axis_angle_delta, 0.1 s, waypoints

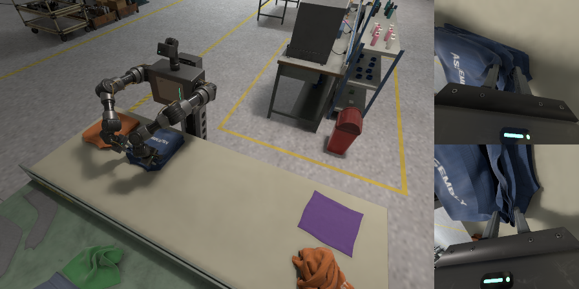R 538 -89 901, -43 6 -90, 90 1 -43, 31. L 535 129 900, -44 -6 -90, 90 -2 -44, 32. Base. Camera 1200 882 2016, -63 -30 -72, -45 89 2

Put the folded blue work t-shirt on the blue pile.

right position: 1.0 0.0 2.0; rotation: -0.12 -0.99 0.00 8.0; gripper: 3.3
left position: 1.0 0.0 2.1; rotation: 0.13 -0.99 0.00 8.0; gripper: 2.9
base: 0.0 0.0 0.0
